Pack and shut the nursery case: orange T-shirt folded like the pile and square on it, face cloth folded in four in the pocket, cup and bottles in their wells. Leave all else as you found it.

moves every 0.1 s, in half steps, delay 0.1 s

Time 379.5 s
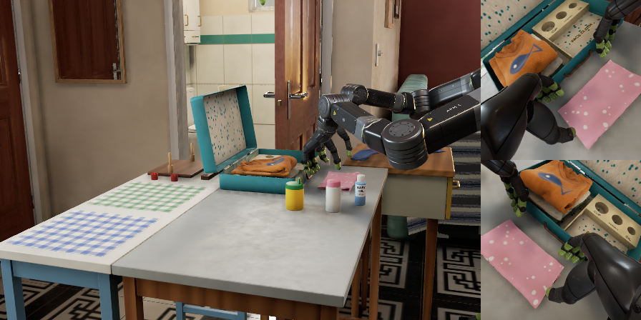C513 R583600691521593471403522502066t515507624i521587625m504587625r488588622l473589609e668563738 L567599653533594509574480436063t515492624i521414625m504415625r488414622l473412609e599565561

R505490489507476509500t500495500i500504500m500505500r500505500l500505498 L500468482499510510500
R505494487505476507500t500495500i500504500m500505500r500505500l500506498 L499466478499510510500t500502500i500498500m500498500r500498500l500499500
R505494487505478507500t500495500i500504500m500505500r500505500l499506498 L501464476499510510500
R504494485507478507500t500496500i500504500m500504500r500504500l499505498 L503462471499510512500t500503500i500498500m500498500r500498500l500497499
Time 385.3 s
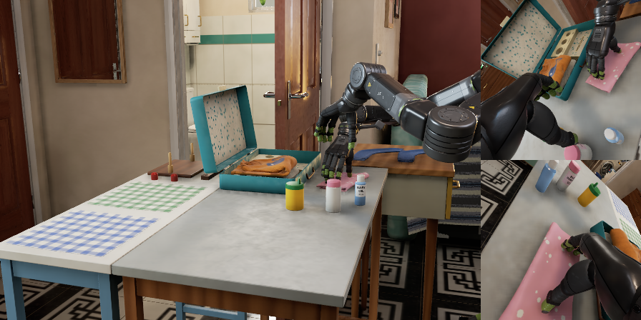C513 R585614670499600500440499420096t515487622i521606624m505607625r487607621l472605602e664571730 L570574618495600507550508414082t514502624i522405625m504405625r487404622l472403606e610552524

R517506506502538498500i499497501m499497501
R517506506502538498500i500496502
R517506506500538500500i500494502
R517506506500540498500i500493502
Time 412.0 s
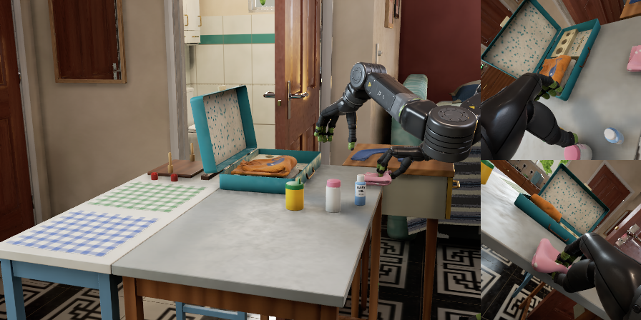C513 R617612667449585514418447522007t515536624i521558626m504558625r487553622l472554609e694593728 L570574618495600507550508414082t514502624i521405625m504405625r487404622l472403606e610552524

R500486502
R500482500500498502500
R500480502
R498478502500496502500
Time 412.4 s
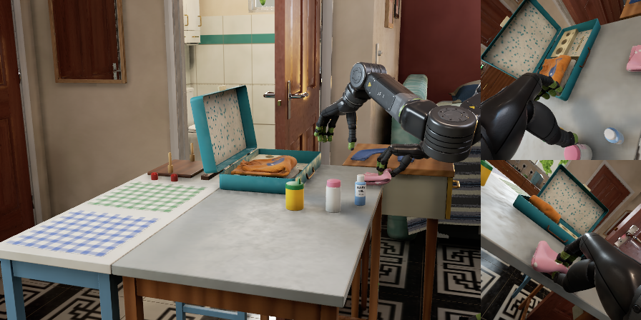C513 R617609667449585514418447522007t515536624i521558626m504558625r487552622l472553609e694593728 L570574618495600507550508414082t514502624i521405625m504405625r487404622l472403606e610552524

R496478502500494500500e489486513
R494476503500494500500
R491470507500490500500
R487468514500486500500
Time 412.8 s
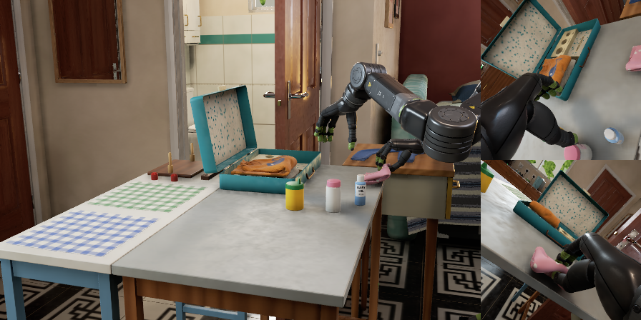C513 R616605667448585512417447519007t516536624i521558626m504558625r487552622l472553609e692590731 L570574618495600507550508414082t514502624i522405625m504405625r487404622l472403606e610552524

R482466520500480500500
R480466522498476500500
R480464522498472502500
R480464522500468502500
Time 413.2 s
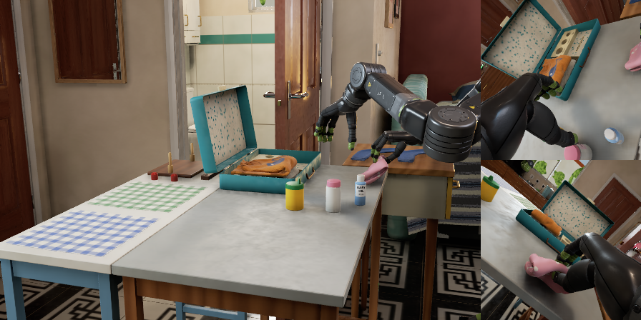C513 R612598671447585504416447507007t516536624i521558626m504558625r487552622l472553609e694580740 L570574618495600507550508414082t514502624i521405625m504405625r487404622l472403606e610552524

R481464526500466500500e523420556
R479466529500466500500e524418552
R479468531500466500500
R481470528500464500500
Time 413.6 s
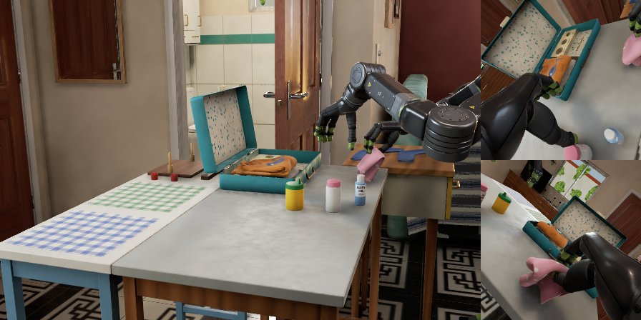C513 R607592675447585492416447487007t517536624i521558626m504558625r487552622l472553609e698565750 L570574618495600507550508414082t514502624i521405625m504405625r487404622l472403606e610552524

R481470528498462500500
R481470528498460500500
R481472528500464500500
R483476524500468500500
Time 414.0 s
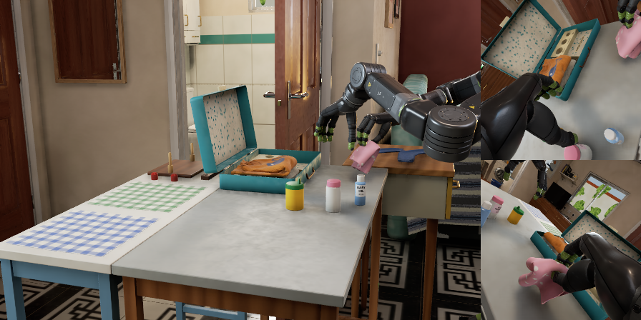C513 R604586681452585478423447465007t517536624i521558626m505557625r487552622l472553609e701550756 L570574618495600507550508414082t514502624i521405625m504405625r487404622l472403606e610552524

R484480520500472498500
R485484512498474498500
R489486511498478500500
R489488513500482500500
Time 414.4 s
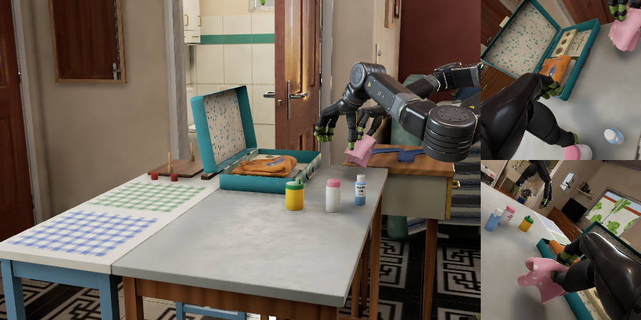C513 R600583684457585469430447451007t518536624i521558626m505557625r487551622l472553609e696533757 L570574618495600507550508414082t514502624i522405625m504405625r487404622l472403606e610552524

R490488517500484500500
R488486521502482500500
R485488528502476500500
R481488530504472498500e448428464
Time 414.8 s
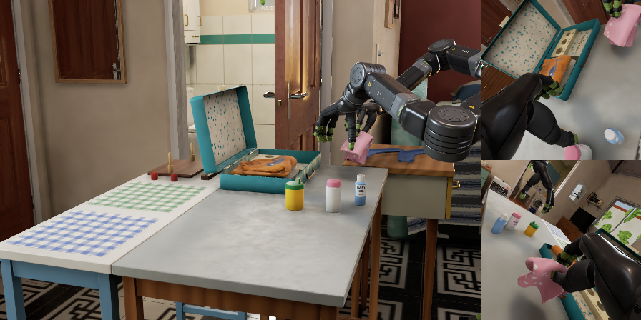C513 R598580688461585464437447443007t518536624i521558626m505557625r487551622l472553609e687512752 L570574618495600507550508414082t514502624i521405625m504405625r487404622l472403606e610552524

R483490528504470498500e457462473
R485492526502474498500e464488482
R485492524502476498500e466496484
R484494520502478498500e466504486
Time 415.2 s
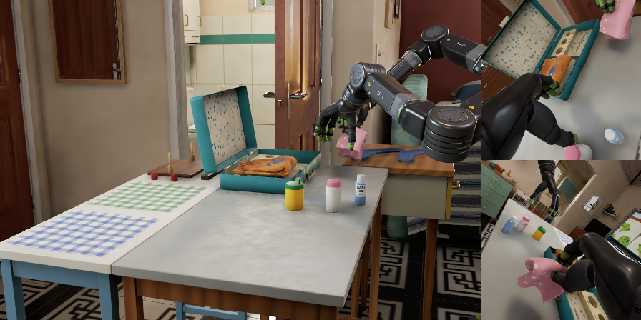C513 R594579694469585458449448431007t518536624i521558626m505557625r487551622l472553609e680507748 L570573618495600507550508414082t514502624i522405625m504405625r487404622l472403606e610552524

R484496518502478498500e466508486
R482490516502482500500e470508487
R485494514502484500500e473512489
R487496514502486500500e475514491
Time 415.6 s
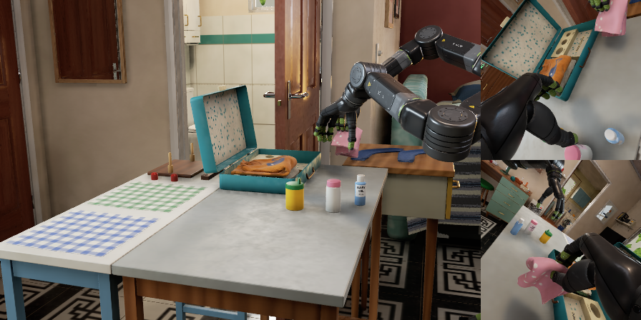C513 R591578697476586456459450424007t518536624i521558626m505557625r487551622l472553609e674509745 L570574618495600507550508414082t514502624i521405625m504405625r487404622l472403606e610553524

R489494513502486500500e477512491
R493498511502490500500e483512494
hold
R500496500500498500500
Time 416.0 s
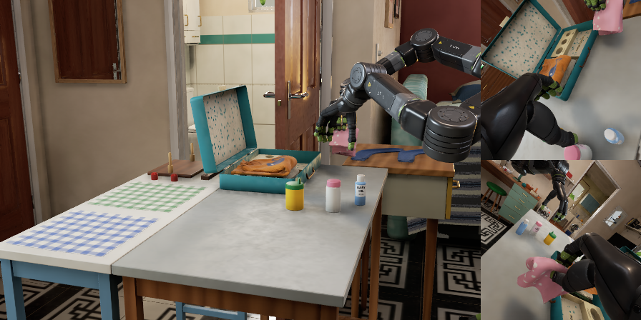C513 R589578700480587455465451420006t519536624i521558626m505557625r487551622l472553609e670511744 L570574618495600507550508414082t514502624i522405625m504405625r487404622l472403606e610552524

hold
R502498500
hold
B504500500
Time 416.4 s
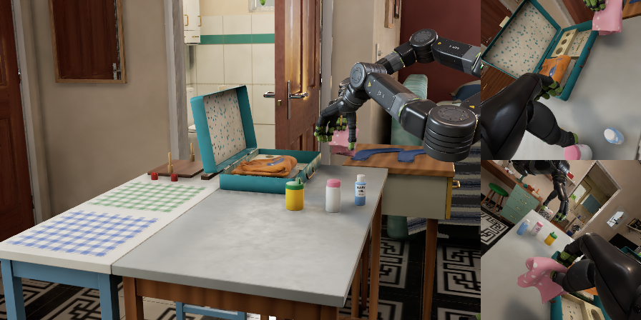C513 R589578700481587455465451420006t519536624i521558626m505557625r487551622l472553609e670511744 L570574618495600507550508414082t514502624i522405625m504405625r487404622l472403606e610552524

B514501500
B528502500
B541503500
B551503501
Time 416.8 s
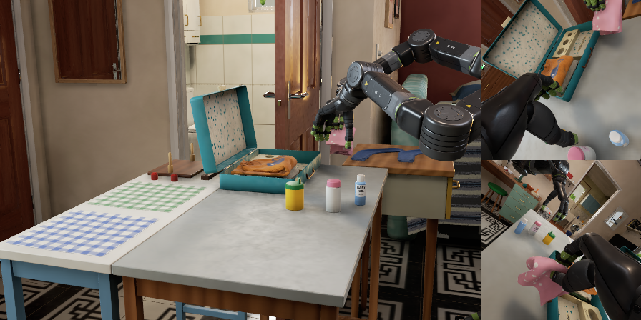C513 R583577701480587455465451420006t519536624i521558626m505557625r487551622l472553609e661511747 L564573619494600507550509414082t515502624i522405625m504405625r487404622l472403606e601552527

B555503501
B553503501
B547503500
B537502500
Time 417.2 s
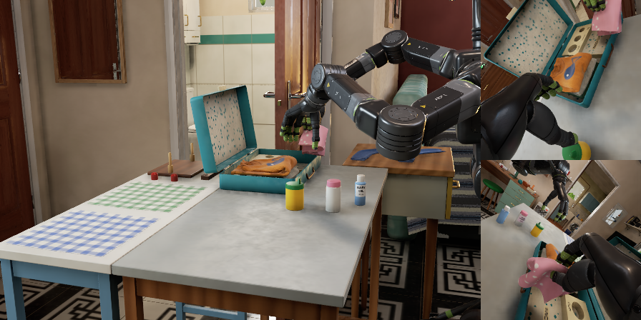C513 R560578708481587455465451420006t519536624i521558626m505557625r487551622l472553609e640511753 L541574626496600507550508414082t515502624i521405625m504405625r487404622l472403606e580552533

B523501500
B510500500
hold
hold
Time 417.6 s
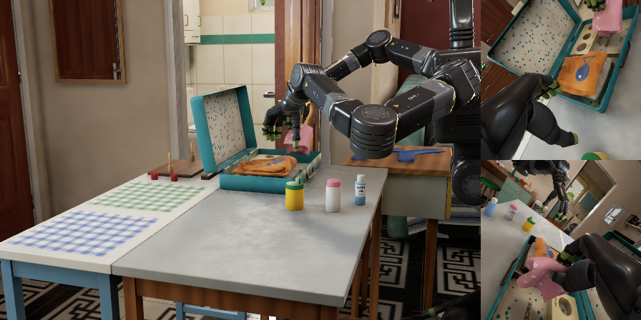C513 R552578710481587455465451420006t519536624i521558626m505557625r487551622l472553609e635511755 L534574628495600507550508414082t515502624i521405625m504405625r487404622l472403606e575552534

hold
hold
hold
hold
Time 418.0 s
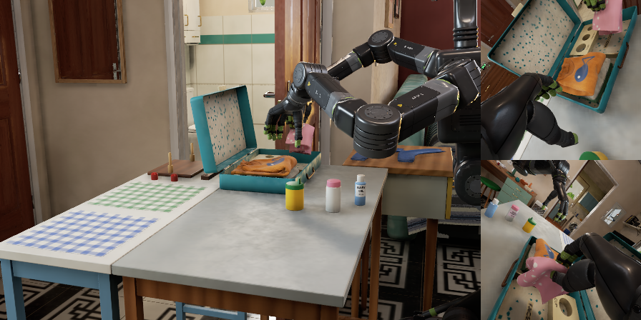C513 R553578710481587455465451420006t519536624i521558626m505557625r487551622l472553609e634511755 L534574628495600507550508414082t515502624i521405625m504405625r487404622l472403606e574552535

hold
hold
hold
hold
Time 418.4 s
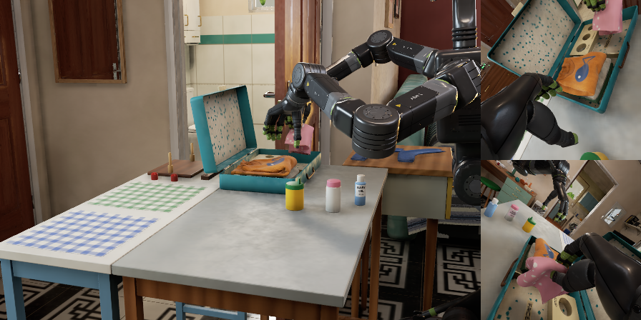C513 R553578710481587455465451420006t519536624i521558626m505557625r487551622l472553609e634511755 L534574628495600507550508414082t515502624i521405625m504405625r487404622l472403606e575552535

R496502496
R491506491500498500500e490514497
R489510489e486520498
R489512489500498500500e485522496
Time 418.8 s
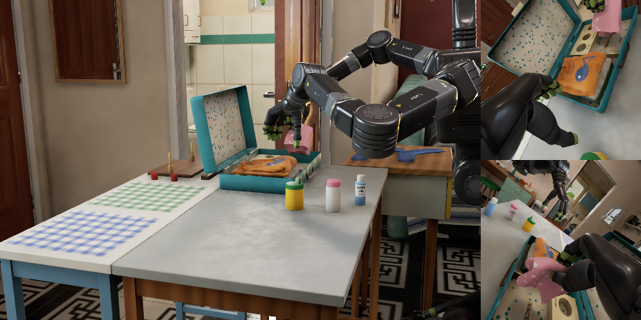C513 R551579709481587455466451420006t519536624i521558626m505557625r487551622l472553609e632514754 L534574628495600507550508414082t515502624i521405625m504405625r487404622l472403606e574553535

R486510487500498502500e485522496
R486514485e483522494
R487518489500498502500e483526494
R489520491500496500500e483528494
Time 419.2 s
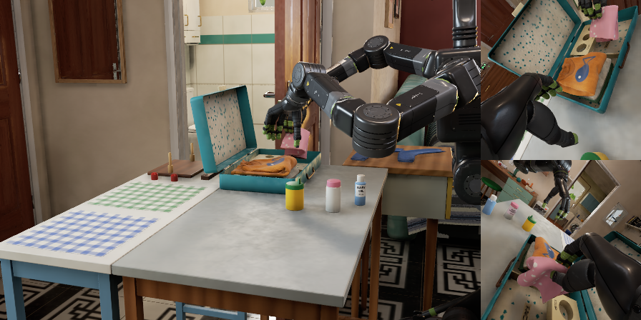C513 R548582707481587454467451420006t519536624i521558626m505557625r487551622l472553609e629518753 L534574628495600507550508414082t515502624i521405625m504405625r487404622l472403606e575552535

R491518493e485526496
R493522491e487526495
R493524495500498500500e492532497
R494522497e492534497
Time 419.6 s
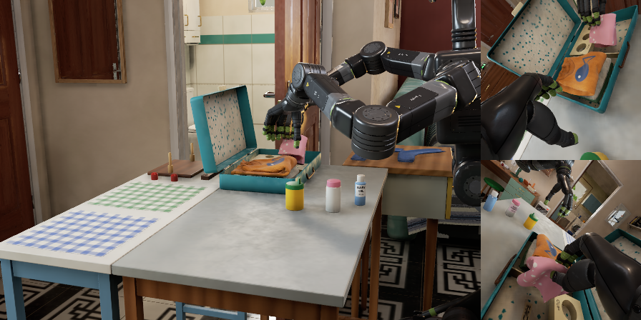C513 R546587705482587454468451419006t519536624i521558626m505557625r487551622l472553609e627523752 L534574628495600507550508414082t515502624i522405625m504405625r487404622l472403606e574552535

R496526498e494534497
R498524500e496528498
R505520509502500502500e500520502
R510518519504498500500
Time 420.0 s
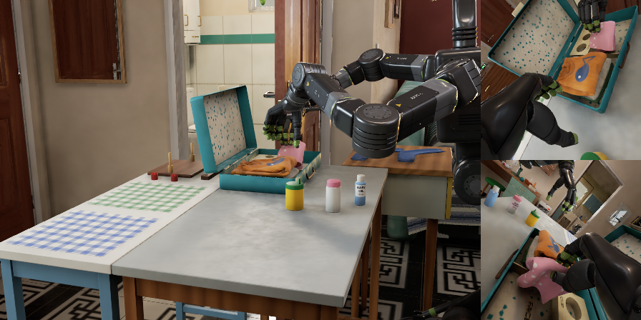C513 R545592705483587454469451419006t519536624i521558626m505557625r487551622l472553609e626529752 L534574628495600507550508414082t515502624i521405625m504405625r487404622l472403606e575552535

R511510527
R513514529504500500500
R513516529504500500500
R511518525506500497500e507516505
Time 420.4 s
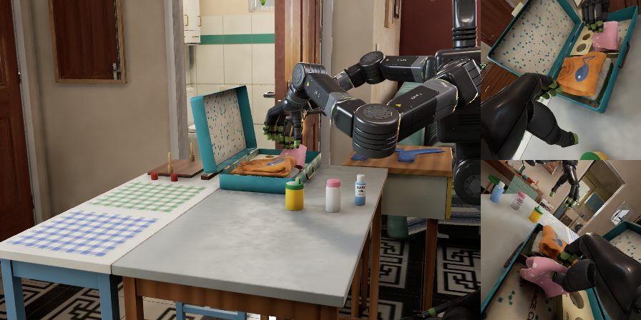C513 R547595711483588456469453417006t519536624i521558626m505557625r487551622l472553609e628530753 L534574628495600507550508414082t515502624i521405625m504405625r487404622l472403606e575552535

R511520523508500497500
R511520523508500497500
R510518519510500497500
R510518515510500497500
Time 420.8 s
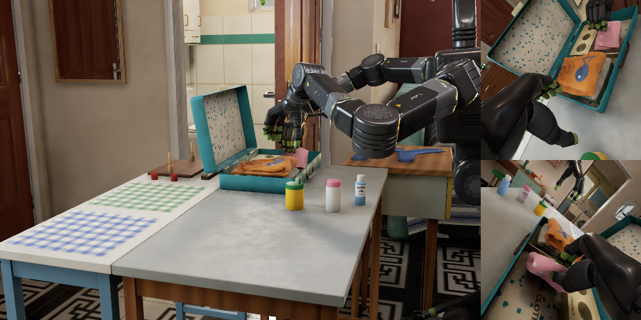C513 R549600716485590460468457415006t519536624i521558626m505556625r487551622l472553609e629532754 L534574628495600507550508414082t515502624i521405625m504405625r487404622l472403606e575552535

R510516513510500497500
R509516511510500497500
R507514509510500497500e502508502
R505514509510500497500e500512500
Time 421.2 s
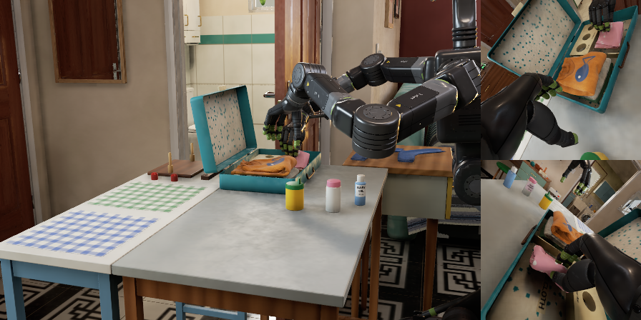C513 R551604718487593467467464413006t519536624i521558626m505556625r487551622l472553609e629532754 L534574628495600507550508414082t515502624i521405625m504405625r487404622l472403606e575552535

R503514510508500497500e498508498
R503512506508500497500
R502514504508500497500
R502510504506500497500
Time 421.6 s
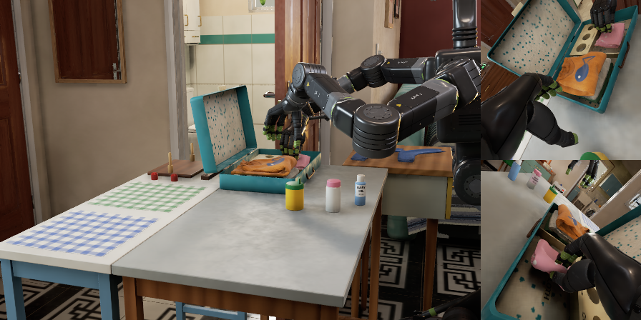C513 R551607720489595472466470411006t519536624i521558625m505556625r487551622l472553609e628533754 L534574628495600507550508414082t515502624i521405625m504405625r487404622l472403606e575552535

hold
R502502502
hold
hold
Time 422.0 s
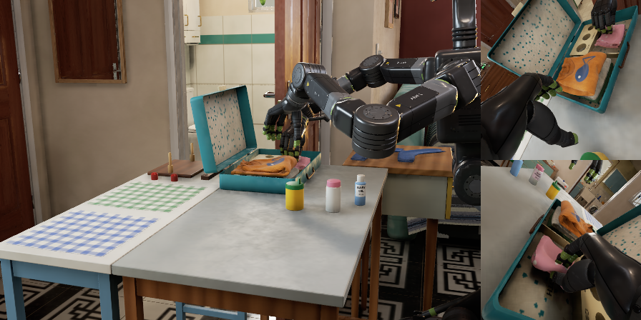C513 R551609721490596473466472410006t519536624i521558625m505556625r487551622l472553609e628534754 L534574628495600507550508414082t515502624i521405625m504405625r487404622l472403606e575552535

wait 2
R506498497502500500500
R509500495504500500500
R511500495504498500500
R509500495504498500500
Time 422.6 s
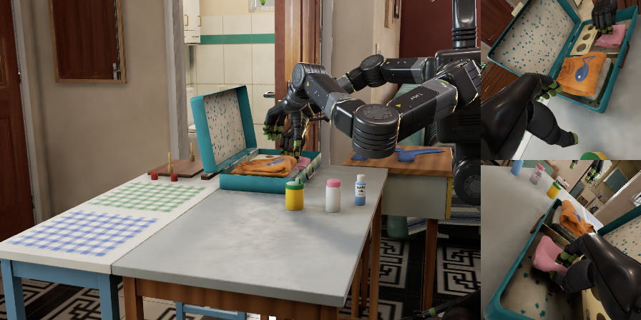C513 R552609720490596475466473410006t519536624i521558625m505556624r487551622l472553609e629533754 L534574628495600507550508414082t515502624i521405625m504405625r487404622l472403606e575552535

R506498497506500497500
R504498500508500497500
R504496502508500497500t497509497i500495498m500499500r500502500l500502500e502496502
R505494506508500497500t497503499i500499500m500502501r500506500l500506500e504498504
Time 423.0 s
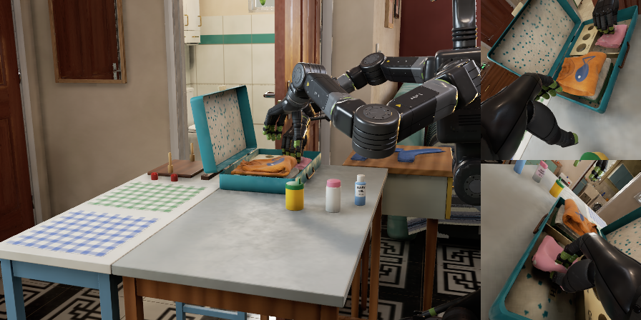C513 R553609720492597478466476409006t519536625i521558625m505556624r487551622l472553609e629531754 L534574628495600507550508414082t515502624i521405625m504405625r487404622l472403606e575552535

R505492507510500497500t496496500i500504500m499506501r501508499l500508500e502492502
R503490508510500497500t496498500i500502500m499504500r500508500
R503490506510500497500t497493500i500507500m500508500r500509500l500509500 L502498498
R503492506510500497500t498498500i500502500m500502500r500504500l501504500 L503500494t500501500m500499500r500499500
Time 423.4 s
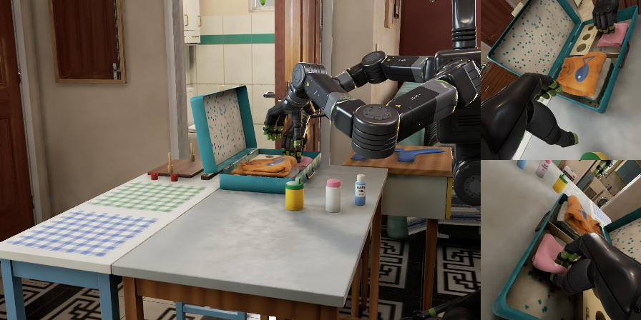C513 R553608722494599484466483408014t516533625i521561626m504561625r488559621l472561609e629529755 L534573628495600507550508414082t515502624i521405625m504405625r487404622l472403606e574552535

R503490506510500497500t499492499i500507499m500506500r500507500l501508500e500492500 L503500490500498500500
R503488506510502497500t500499500i500501500m500501500r500502500l500502500e504496502 L504500485500496500500i500499500m500498500
R505488506508502497500t501494500i500506500m500506500r500507500l500507500e504494504 L508502481498494498500
R506488503508502497500t501499500i500502500m500502500r500503500l500503500e504490502 L510500479498492498500t501501500i499498500r500499500l500499499
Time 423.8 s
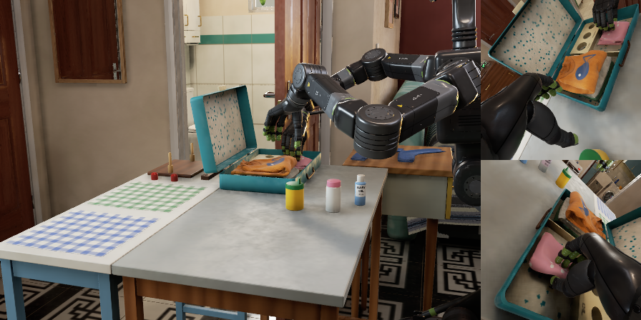C513 R554606723496600491465491407025t514527624i521567625m504566625r487566622l472568609e630526755 L534574626495600506552508415084t514503624i522404625m504403625r487403622l472403606e576551532

R506490501506502497500t501493500i500507500m500507500r500508500l500508500 L509504475498492498500
R502480500506502499500t500499500i500501500m500501500r500501500l500501500 L505500473498492500500t500501500m500499500r500498500
R506480497504502498500t500494500i500506500m500506500r500506500l500506500 L509508469498492498500t500501500
R503474494504502498500t500498500i500501500m500502500r500501500l500501500 L507506469498490498500i500499500l499496498
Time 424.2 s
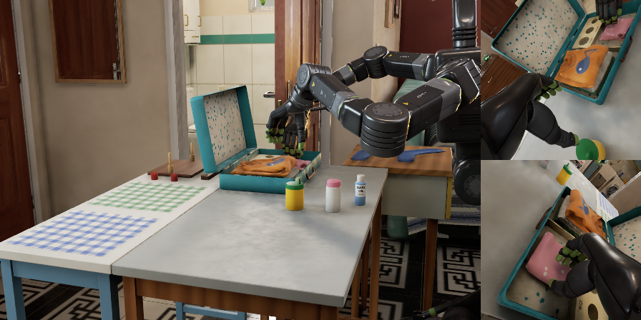C513 R555604724498600496463495407034t515522625i521571625m504571625r487572622l472574609e630524755 L536575621496600504557506418087t515504624i521402625m504402625r487402622l473405607e579550528

R501470492504504498500t500493500i500507500m500507500r500507500l500507500e504484502 L509506469498490498500
R499468492t500498500i500501500m500501500r500501500l500501500 L509504471498490498500
R499466494502504500500t500494500i500506500m500506500r500506500l500506500 L507506473498490498500
R501464492t500499500i500501500m500501500r500501500l500501500 L503506477498492498500
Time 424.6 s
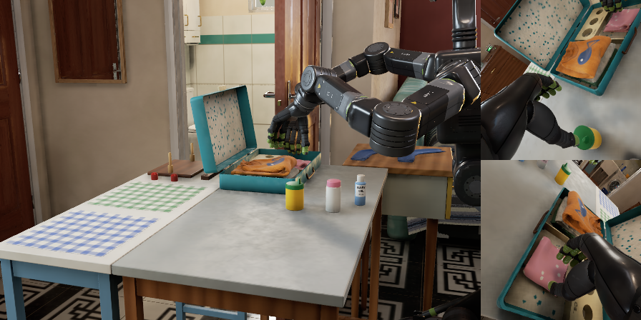C513 R554599722499600498461498408044t515518625i521576625m504576625r487577622l472579610e631520755 L537577615497600503563504422088t515505624i521401625m504402625r487401622l473405607e583549524

R505466491500504500500t500494500i500506500m500506500r500506500l500506500 L504510479498492498500
R507466493498504500500t500498500i500501500m500501500r500501500l500501500 L502510482498492498500
R511464495498504500500t500495500i500505500m500505500r500505500l500505499 L502514482498494500500
R517464492498504500500t500498500i500501500m500501500r500501500l500501499e523492511 L502516484498494498500
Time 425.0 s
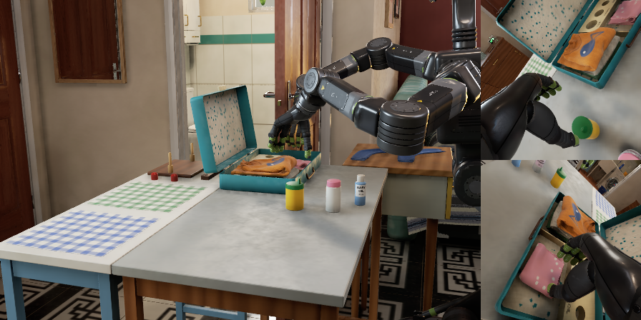C513 R555592721499600498459497409052t515513625i521580625m504580625r487581622l472583610e634516756 L537579610498600502567502426088t515505624i521401625m504402625r487401622l473404607e586548521

R519464492498504502500t500496500i500504500m500504500r500504500l500504500 L502520484498492498500
R521462492498506502500t500498500m500502500r500502500l500502500 L500520486500492498500
R525460491496506502500t500497500i500503500m500503500r500503500l501501501 L500524486498494498500
R525460491r500502500l500501500 L500522486498494498500
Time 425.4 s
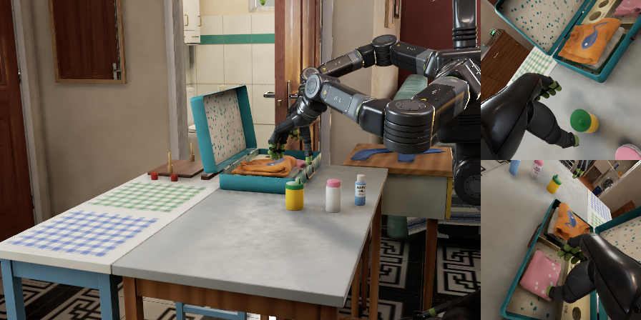C513 R559585719498600497456496411059t515510625i521584625m504584625r487584622l472587609e640513759 L537583607499600501570501429088t515505624i521401625m504402625r487401622l473404607e588547519

R517474494498502500500l500501500 L503514490
L502504496
hold
hold
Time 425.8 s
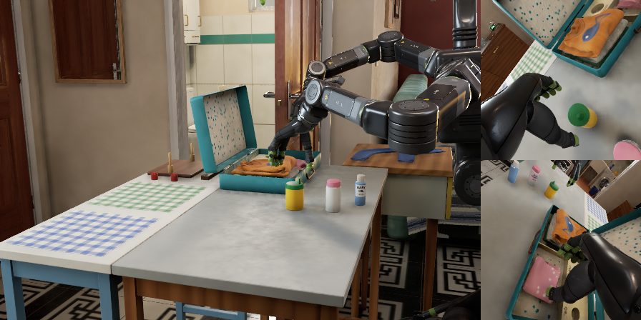C513 R561581718497600495454495411062t515508625i521585625m504585625r487586622l472588609e643511759 L537586605500600500572500431088t515505624i521401625m504402625r487401622l473404607e589547519

hold
R502496498498500502500
R499494492496502504500
R494490481491502509500
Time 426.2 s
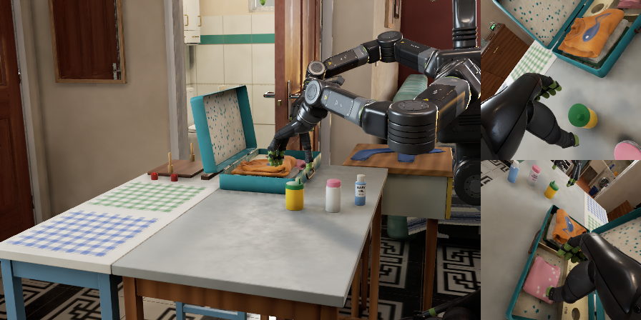C513 R561580718497600495454494411062t515508625i521585625m504585625r487586622l472588609e643512760 L537586605500600500572500430088t515505624i521401625m504402625r487401622l473404607e589547519

R484484466484502516500
R476476452476504523500e507518507
R470464445469508528500e507520509
R465452444465514532500e511526511
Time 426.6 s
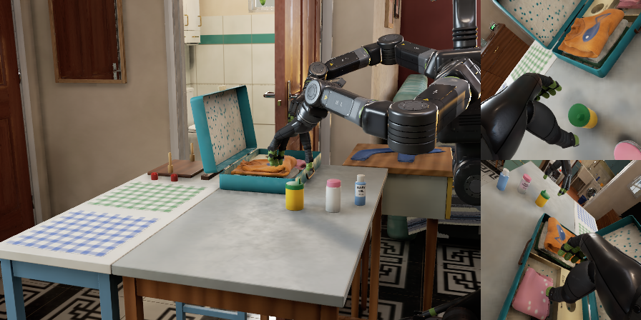C513 R557577709485597483454477414062t515508625i521585625m504585625r487586622l472588609e644515761 L537586606500600500572500430088t515505624i521401625m504402625r487401622l473404607e589547519

R464446448463522532500e518534514
R463438458463528532500e520536514
R465434474463534532500e524540515
R469436491465542528500e528542515
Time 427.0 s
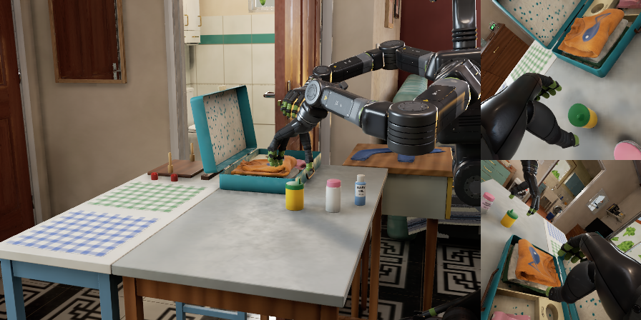C513 R549567700463586466450450429062t515508625i521585625m504585625r487586622l472588609e646520763 L537586605500600500572500430088t515505624i521401625m504402625r487401622l473404607e589548519

R475450511470548520500e530548515
R483458528475552509500e532542512
R499484540480552498500e534544512
R513500547486550487500e538540512
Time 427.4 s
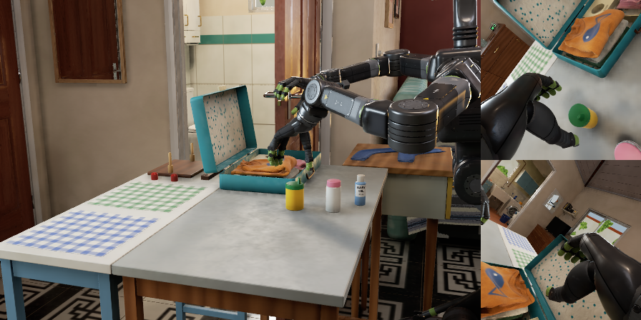C513 R542555702439572466439430463062t515508625i521585625m504585625r487586622l472588609e653530766 L537586605500600500572500430088t515505624i521401625m504402625r487401622l473404607e589548519

R530518549494548479500e539536510
R545538545500542468500e537532508
R563550537504532461500e537528506
R576556528507524457500e537524506
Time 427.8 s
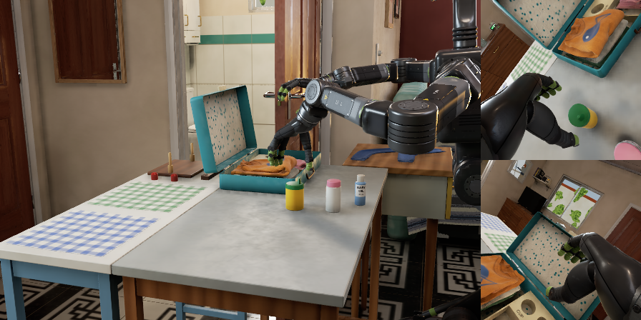C513 R548561712444581483420442488062t515508625i521585625m504585625r487586622l472588609e661536768 L537586605500600500572500430088t515505624i521401625m504402625r487401622l473404607e589548519

R585556518509516455500e535518504
R590554512511508454500e530514503 L502498500
R589546506511502456500e528510501
R585540502512498460500e522508499
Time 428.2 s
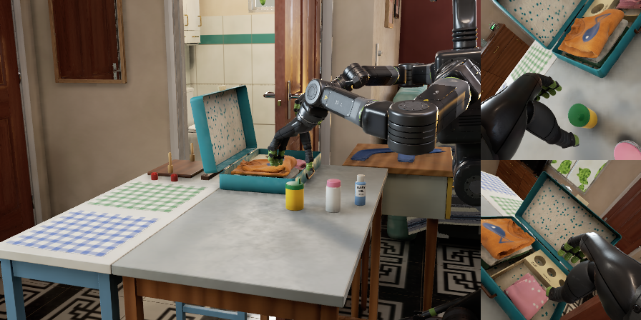C513 R566573716470595493405469494062t515508625i521585625m504585625r487586622l472588609e668540769 L537586605500600500572500430088t515505624i521401625m504402625r487401622l473404607e589548519

R574530500510496465500e518504500
R564526499509496471500e514506500
R548514499506496479500e510502501
R530510499503496488500e506502501
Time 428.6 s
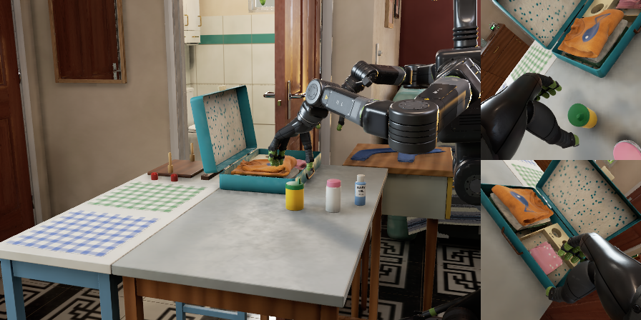C513 R582579716492600499401492490062t515508625i521585625m504585625r487586622l472588609e672541769 L537586605500600500572500430088t515505624i521401625m504402625r487401622l473404607e589547519

R512502499501498494500
hold
hold
hold
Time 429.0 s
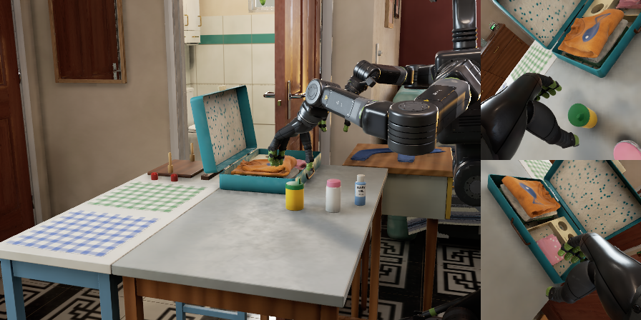C513 R585580716496600500401496489062t515508625i521585625m504585625r487586622l472588609e672541769 L537586605500600500572500430088t515505624i521401625m504402625r487401622l473404607e589548519

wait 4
R500498500
hold
hold
hold
Lt500501500i501500500m501499500
Lt500503500i501497500m501497500r500512500l500501501
Lt500505499i502495499m502495500r501538488l503527503
Lt500506499i502494499m502493500r502557461l506553486
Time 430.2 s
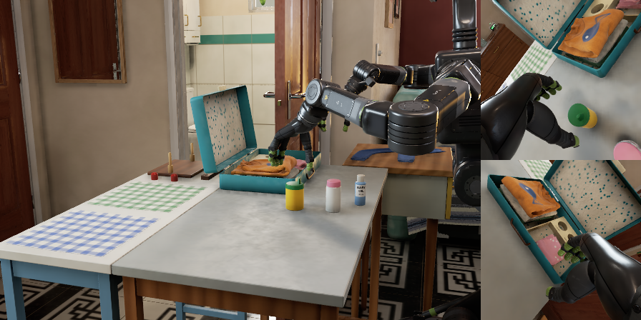C513 R584580716496600499401496489062t515508625i521585625m504585625r487586622l472588609e672541769 L537586605500600500572500430093t515507624i522398625m505399625r487416621l473410609e589548519

Lt500505499i502496499r503544447l506552462
Lr502520457l504528452
Ll501505467
Lm500499500l500500488
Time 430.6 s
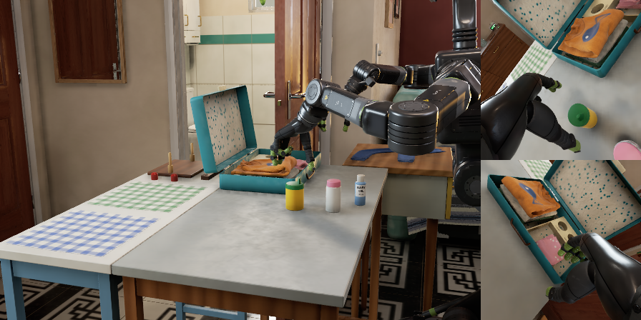C513 R584580716496600499401496489062t515508625i521585625m504585625r487586622l472588609e672541769 L537586605500600500572500430096t515512623i523396625m506394625r490460568l478461564e589548519

Lt500498501i500499500m500501500l501500496
L502504500t500496501i500501500m500502500r500500499l500500497
L502510502t500499500m500501500l500499498
L500516502t500498501m500502500
